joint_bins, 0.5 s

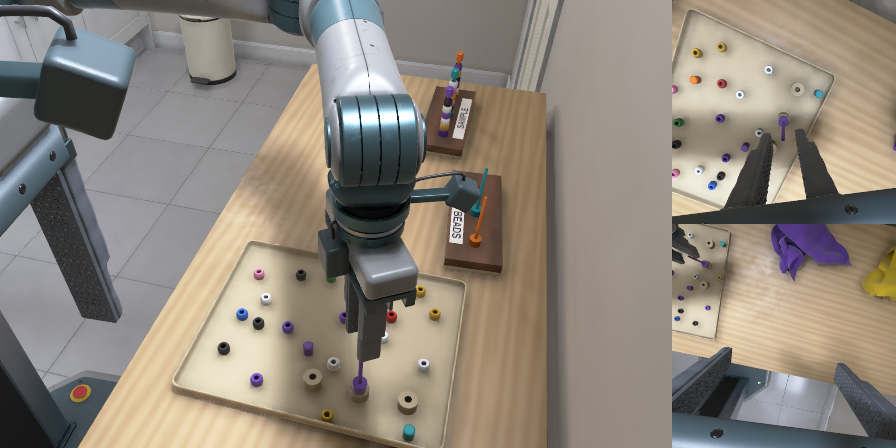R joints 120 57 -89 115 -64 106 -118, 479 -312 369, 0 0 -100, 0 -100 0, 128. L joints 89 7 -89 81 -91 91 -78, 626 -56 126, 0 0 -100, 47 -88 0, 29. Torso joints 755. Base. Camera 669 -450 655, -13 72 -68, 98 18 0

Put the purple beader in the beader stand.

128 128 128 128 128 128 128 255 109 126 116 124 111 111 127 57 128 128 128 128
